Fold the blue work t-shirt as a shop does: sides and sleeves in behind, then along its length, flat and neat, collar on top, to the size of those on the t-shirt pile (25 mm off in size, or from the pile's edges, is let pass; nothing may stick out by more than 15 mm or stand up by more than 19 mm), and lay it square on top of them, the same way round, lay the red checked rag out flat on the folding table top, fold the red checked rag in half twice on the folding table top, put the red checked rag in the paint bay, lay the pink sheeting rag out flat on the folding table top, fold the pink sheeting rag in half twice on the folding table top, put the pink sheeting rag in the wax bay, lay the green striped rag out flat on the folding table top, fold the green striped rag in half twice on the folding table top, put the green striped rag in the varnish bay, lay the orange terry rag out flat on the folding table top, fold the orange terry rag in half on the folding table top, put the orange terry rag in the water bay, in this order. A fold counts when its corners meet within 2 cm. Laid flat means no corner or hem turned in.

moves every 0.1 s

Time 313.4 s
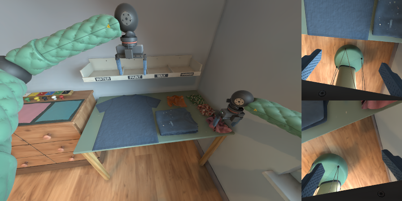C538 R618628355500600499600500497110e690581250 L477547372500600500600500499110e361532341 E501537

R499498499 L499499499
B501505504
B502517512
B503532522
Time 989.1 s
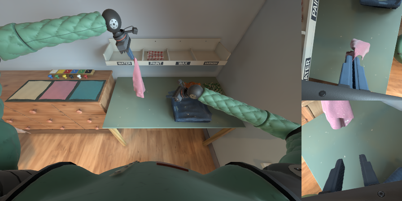C553 R532642379438565544553494584030e670608282 L471583407530594517495519402002e346537332 E500552

hold
R498499498500501500500 L500499499499497500500
R497498496500502501500 L501499500499494500500
R496497495500504501500 L502498500498490500500
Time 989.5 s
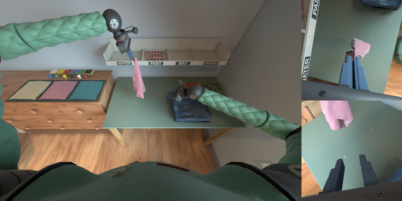C553 R532642379438564545554495584030e670609281 L471584407529594518499518402002e346537333 E500552

R495497495499505501500 L503497500498488499500
R494498495499505501500 L504497500498486499500
R493498494500505501500 L504498500498486499500e509497508
R493498494500505501500 L504498500498486500500e509494508
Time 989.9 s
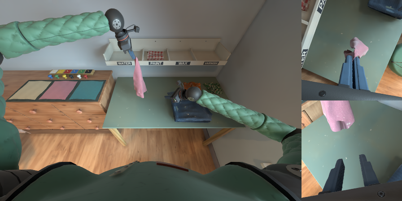C553 R530642377440564549561496579030e668613280 L473583407526594520519515403002e348536334 E500552

R493498494500505501500 L503499500498486500500
R493498494500506501500 L504500500497486499500
R492497495500506501500 L504499501497486499500
R491498495499505501500 L504498501498486500500
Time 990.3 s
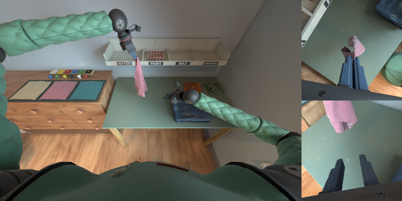C552 R527642375443563553567498574030e665619279 L475584408522595521539511409002e351535337 E500552

R491498496499505501500 L503498500498486500500
R492499496500505501500 L503498500498486499500
R492499495500505501500 L503498501498486499500
R491498496500505501500 L503498500498486499500
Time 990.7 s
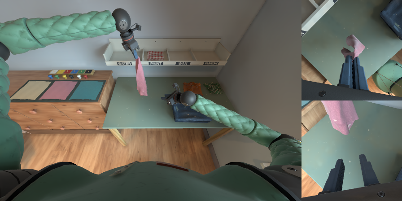C553 R523642373446563557572500569030e661625278 L476584409518596522558508419002e354534339 E500552

R491498497500506501500 L504498500498486499500e512497509
R490499497500506501500 L504498500498486499500e511495508
R490499497500506501500 L504498500498486499500e511497508
R490499496500506501500 L504499499498486499500e510502508
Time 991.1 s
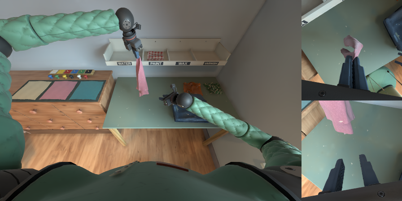C553 R519642373450562561578501562030e655632278 L478583410515596523574504433002e357531341 E500552

R490498496501506500500 L504498499499487499500e510503508
R489498497501506500500 L504498500499487499500e509501507
R488498498501506500500 L504499500499486498500
R488498498501506500500 L504498500499485498500
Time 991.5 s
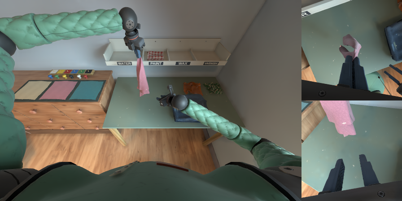C553 R515641372456561566584501555030e647639278 L481583410512596524586502450002e359531343 E500552

R488499497500506500500 L504498500499486498500
R488500497500507500500 L504498500499486499500
R487499497501507500500 L504499500499486499500
R486498496501506501500 L504498500499486498500
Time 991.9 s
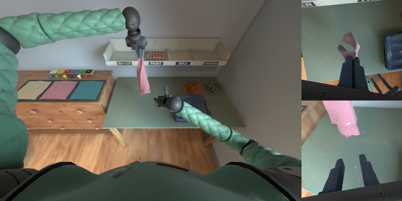C553 R510642371463561570589501547030e638647279 L483583411509597524595499470002e362531345 E500552

R486499496501506501500 L504498500499486498500e509498506
R486499497501507500500 L504498499499486498500e509498506
R486499498500507500500 L504498499499486499500
R486499498500506500500e476511508 L504498500499486499500
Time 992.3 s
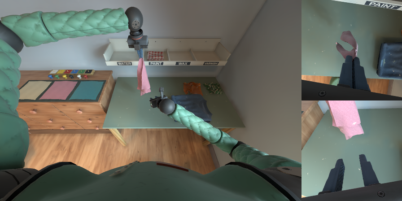C552 R504642371469560574593502538030e627655279 L484583411506597524599496491002e365530347 E500552

R487499499501506500500 L504499500499487499500
R490499499501505500500 L503498499499490499500
R492499498500504500500 L503498499499492499500
hold
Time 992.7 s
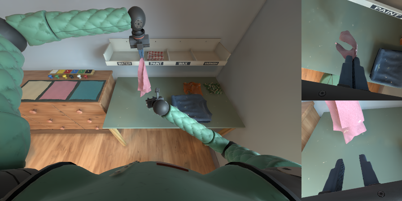C553 R499642370475560576595501531030e619659280 L486583411504597523600494507002e368529348 E500552

R499499499
hold
hold
hold
